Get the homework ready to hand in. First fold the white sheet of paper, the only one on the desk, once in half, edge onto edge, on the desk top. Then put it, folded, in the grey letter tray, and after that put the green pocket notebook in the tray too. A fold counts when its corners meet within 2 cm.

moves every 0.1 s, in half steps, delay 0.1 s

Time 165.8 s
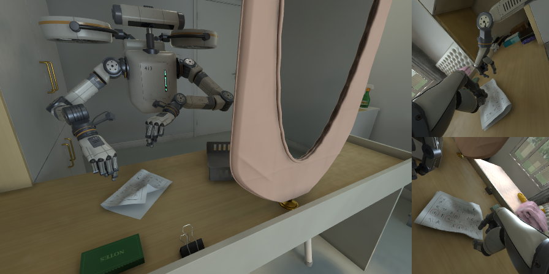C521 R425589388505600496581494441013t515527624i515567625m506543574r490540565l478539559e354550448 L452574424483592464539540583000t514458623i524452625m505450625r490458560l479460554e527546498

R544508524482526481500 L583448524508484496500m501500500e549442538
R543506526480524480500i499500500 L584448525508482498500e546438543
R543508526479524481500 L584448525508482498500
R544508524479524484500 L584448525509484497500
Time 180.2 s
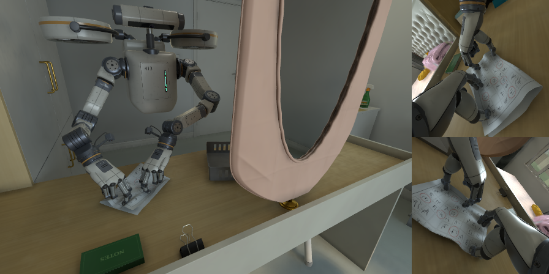C521 R430606381501600499592499461056t516511624i524582625m507582625r490540566l478539560e375563447 L456606400498600497544503590056t515489624i524418626m506418625r490460566l479461559e507545476

R498482499 L501486498
R499470502t500506500i500495500m500495500 L502474501
R489456509t501510500 L503464509t500501500
R475448519t501505500i500495500m500495500 L507454519
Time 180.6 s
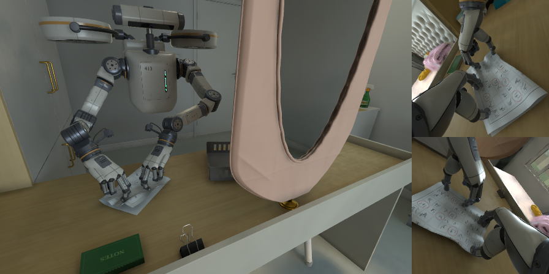C521 R429601382501600499592499461051t514514624i524580625m507580625r490540566l478539560e374562446 L456603401498600497544503590054t515487624i524418626m506418625r490460566l479461559e508544476

R468442527t500504500i500495500m500495500 L509444525
R468442527t500503500i500495500m500495500 L512438532
R479464517i500499500m500499500l501500499 L515438536e541470515
Rt501508499i500497500m500497499r500500498l501501498 L513442535e537468513
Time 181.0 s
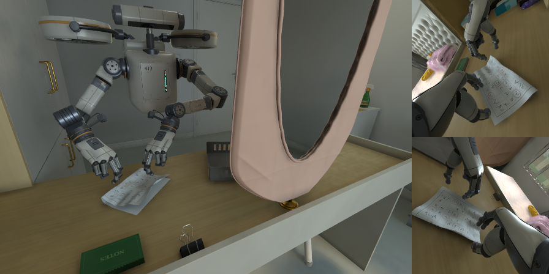C521 R422589387501600499592498461039t515520624i524574625m507574625r490540566l478539560e366560448 L458590407498600497543504590055t515488624i524418626m506418625r490460566l479461559e516540479

R500500500t500502500i500498500m500498500r500501500l501500500 L507464522
R501500498t500505499i500496499m500496499r500500499l500500499 L503488507
Rt500497500i500501500m500500501r500500501l500500501
Ri500501500m500501500
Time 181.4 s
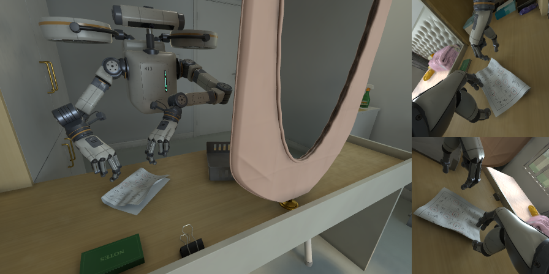C521 R422589387501600499592499461031t515525624i524571625m507571625r490540565l479539559e365560449 L460584411498600497544503590055t515488624i524418626m506418625r490460566l479461559e521535481

hold
hold
hold
R506506494500498500500t500510500i500490500m500490500
R512514489502496501500t500502500i500499500m500499500
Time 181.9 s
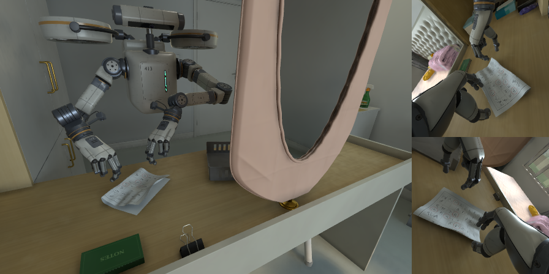C521 R422589387501600499592499461036t515522624i524572625m507572625r490540566l479539560e365560449 L460584411498600497544503590055t515488624i524418626m506418625r490460566l479461559e521535481

R518524483501494503500t500507499i499497499m500497499r500500498l500500498
R522528481501492503500t500503500i500495500m500495500r499500500l500499500
R525528481502492504500t500502500i500496500m500496500r500500501l500500501
R525530481502492504500t500502501i500497501m500496501r500500501l500500501
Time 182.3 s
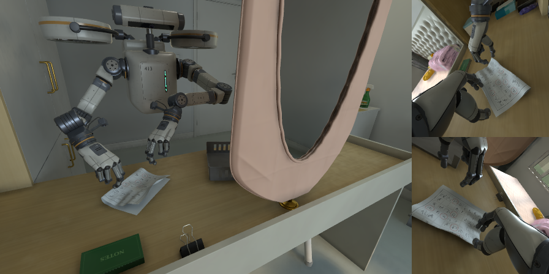C521 R427594384499600501594501466021t515529624i524565625m507565625r490540565l479539559e370560445 L460584411498600497544503590055t515488624i524418626m506418625r490460566l479461559e521535481

R521530483501492503500t500503500i500496500m500497500
R514530486499494502500t499500500i500499500m500499500
R508528491t500505499i500496499m500497499r500500499l501500499
R501528498t500501500i500501500m499500500r501500500l501500500
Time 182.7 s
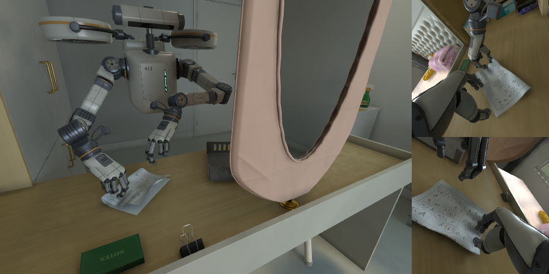C521 R431601380497600501596503471016t515531624i524562625m507562625r490540566l478539560e377559441 L460584411498600497544503590055t515488624i524418626m506418625r490460566l479461559e521535481

R497526501497500493500i500500501r500500501
R497522501496500488500i500501500m500501500r500500501
R496518499
R497514501498500496500
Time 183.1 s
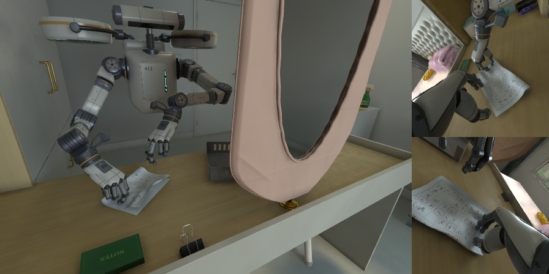C521 R430606380503600500596497471015t515532624i524562625m506562625r490540566l479539560e377561443 L460584411498600497544503590055t515488624i524418626m506418625r490460566l479461559e521535481

R498510499t499499500
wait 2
Ri500501500
R499508502t499504500i500499500m500498500r500500499l500500499
Rt500508498i499496499m500496499r500500497l500500497
Rt500510497i499495499m500496498
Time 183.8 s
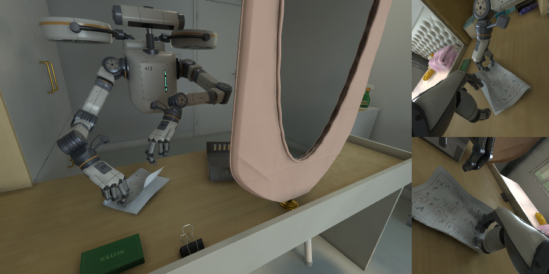C521 R430607380504600499596496471015t516532624i524562625m506562625r490540566l479539560e377561444 L460584411498600497544503590055t515488624i524418626m506418625r490460566l479461559e521535481

Rt500508498m500497499r500500497l501500497
Rt500503499i500497499m500499500r500500497l501501497
Rt500498501m500501501r500500497
Rt499496502i500501501r500500497l500501498
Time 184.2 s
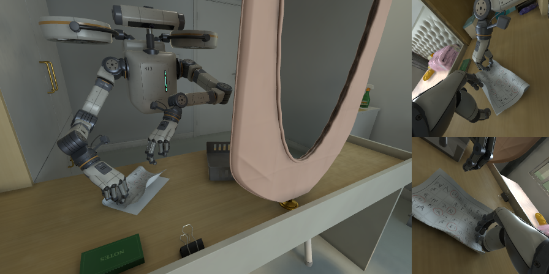C521 R430607380504600499596496471002t516541622i523558624m506558624r490540562l479539556e377562444 L460584411498600497544503590055t515488624i524418626m506418625r490460566l479461559e521535481

Rr499501498
Rt499496501r499501500l499500500
Ri501501501r500501501l500500502
Rm500500501r500500502
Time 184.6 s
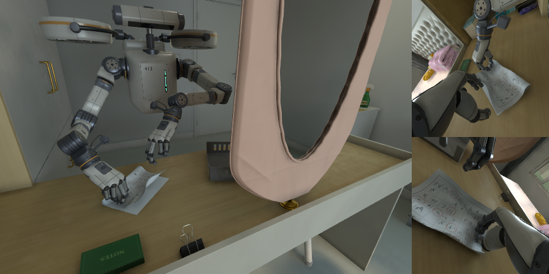C521 R430607380504600499596496471003t516540623i523558624m506559624r490541560l479540554e377562444 L460584411498600497544503590055t515488624i524418626m506418625r490460566l479461559e521535481

R497502501r500500502l501499502
R499494502t500496501r500500502
R499486502r500500502l500499502
R499478502t500498501i500501500
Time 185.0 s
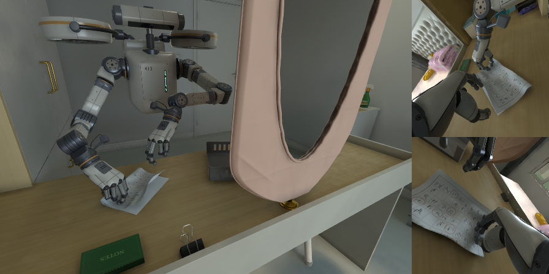C521 R430606380504600499596496471007t515537623i524558625m506559625r490541562l479539556e376561444 L460584411498600497544503590055t515488624i524418626m506418625r490460566l479461559e521535481

R494470506t500496501i500504500m500503500r500500501
R488464511t500491501i500509500m500509500r500500502l500500501
R477460521t500488500i500512500m500513500l501500502
R469456525t500490500i500510500r500500502
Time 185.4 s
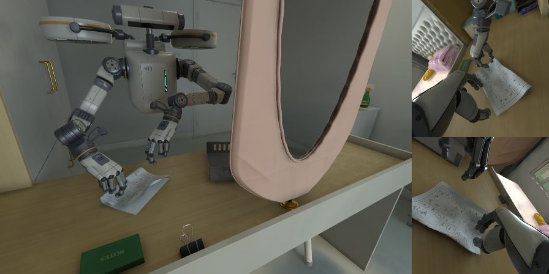C521 R429600381504600499596496471016t515532624i524563625m506562625r490541564l478539558e373560444 L460584411498600497544503590055t515488624i524418626m506418625r490460566l479461559e521535481

R464456529t500494500e466494518
R467458528
R481472518
R494490506
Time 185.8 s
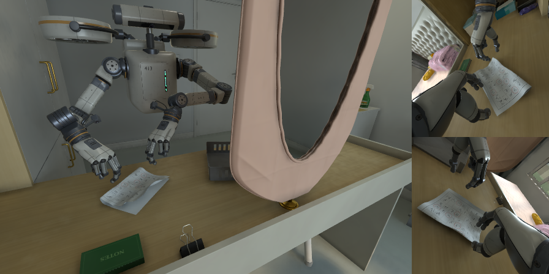C521 R421590387504600498596496471036t515522624i524572625m506572625r490541566l479539560e366559448 L460584411498600497544503590055t515488624i524418626m506418625r490460566l479461559e521535481

hold
hold
hold
R508506496499500497500t500489500i500510500m500511500
R517510489499500494500t500483500i500516500m500517500
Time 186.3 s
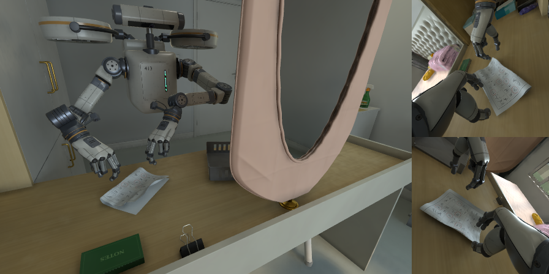C521 R421589388504600499596496471036t515521624i524573625m506572625r490541566l479539560e365559448 L460584411498600497544503590055t515488624i524418626m506418625r490460566l479461559e521535481

R525514483498500489500
R530516479496500488500
R535518480494500487500
R533518479494500487500i500501500
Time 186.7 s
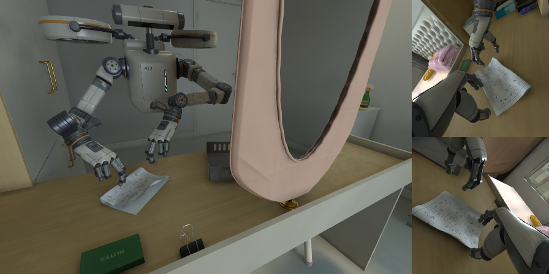C521 R426592384511599497595489471068t515505624i524588625m506589625r490541566l479539560e369561448 L460584411498600497544503590055t515488624i524418626m506418625r490460566l479461559e521535481

R528520483496500488500i500501500
R522522486498500492500
R511524491
R505524496t500498500i500503500m500503500
